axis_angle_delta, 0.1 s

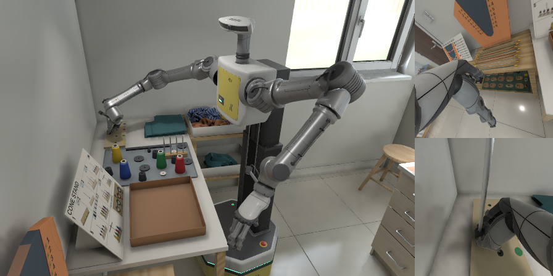R 639 -625 40, 39 -26 -88, -56 -83 0, 18, tips 15 26 134, 27 61 136, 7 59 136, -11 43 70. L 378 618 214, 0 0 -100, -92 -40 0, 104, tips 9 10 133, 25 -112 135, 6 -113 135, -11 -113 131. Base. Camera 783 1188 948, -37 -79 -49, -91 41 2

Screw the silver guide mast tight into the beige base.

right position: 0.4 0.3 0.0; rotation: 0.00 -0.05 -1.00 9.0; gripper: 0.2; thumb: 0.5 4.0 -1.6; index: -0.6 -2.4 -1.0; middle: -0.1 -1.8 -1.1; ring: 0.0 0.0 -0.3
left position: 0.0 0.0 0.0
base: 0.0 0.0 0.0
